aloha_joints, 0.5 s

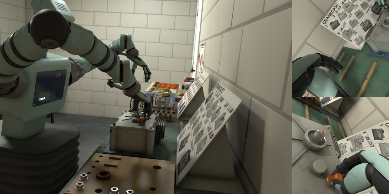R joints 124 49 -105 110 93 -40 57, 484 16 987, 0 0 -100, 65 76 0, 4, tips 14 32 103, 20 48 105, 5 49 104. L joints -32 93 71 129 125 -89 53, 364 361 1093, 1 0 -100, -98 19 -1, 66, tips 13 0 105, 20 -79 106, 5 -78 105. Torso joints 204. Camera 741 -872 1241, -26 95 -18, 96 28 6
[-0.556, 1.628, 1.232, 2.254, 2.174, -1.559, 0.930, 0.82, 0.013, 0.000, 0.105, 0.020, -0.079, 0.106, 0.005, -0.078, 0.105, 2.156, 0.853, -1.832, 1.926, 1.631, -0.699, 1.003, 0.05, 0.014, 0.032, 0.103, 0.020, 0.048, 0.105, 0.005, 0.049, 0.104, 0.204]

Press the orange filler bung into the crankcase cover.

[-0.556, 1.629, 1.232, 2.253, 2.173, -1.559, 0.930, 0.82, 0.013, 0.000, 0.105, 0.020, -0.079, 0.106, 0.006, -0.079, 0.105, 2.155, 0.852, -1.833, 1.924, 1.630, -0.699, 1.003, 0.30, 0.013, 0.019, 0.105, 0.020, 0.061, 0.106, 0.005, 0.062, 0.105, 0.204]
